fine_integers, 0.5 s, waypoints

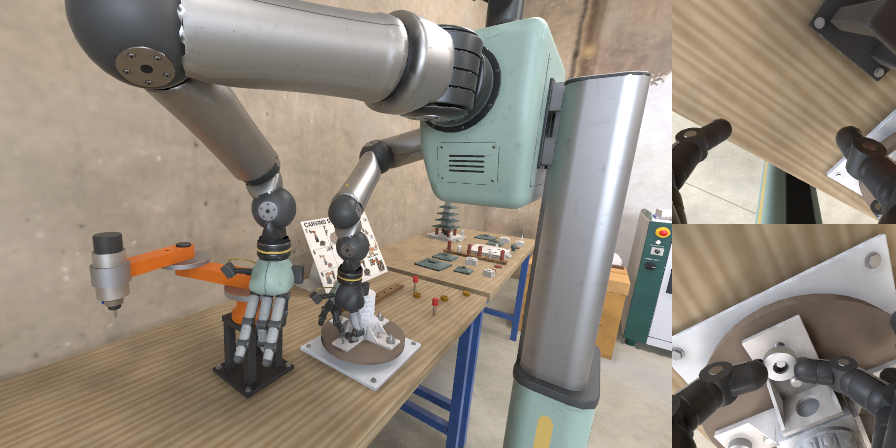R 307 108 76, 8 -3 -100, 94 -34 8, 16, tips 0 -19 129, 23 78 145, 0 14 131, -23 78 145. L 304 331 179, 0 0 -100, 52 -85 0, 74, tips 0 47 145, 23 -101 131, 0 -45 146, -23 -101 131. Base. Camera -127 688 496, 62 -76 -19, -77 -64 4
30688,10754,7563,25165,17642,733,1584,0,-1948,12923,2303,7800,14540,0,1405,13096,-2303,7822,14516,30390,33074,17932,-30244,-8492,5,7357,0,4660,14478,2303,-10067,13094,0,-4467,14627,-2303,-10054,13105,0,0,0

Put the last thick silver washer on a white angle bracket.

30711,10674,6306,25170,17646,743,103,0,-1599,12725,2303,8013,14416,0,756,12753,-2303,8028,14394,30408,33030,17967,-30234,-8490,-3,7480,0,4697,14477,2303,-10362,12801,0,-4414,14628,-2303,-10275,12893,-6,4,4
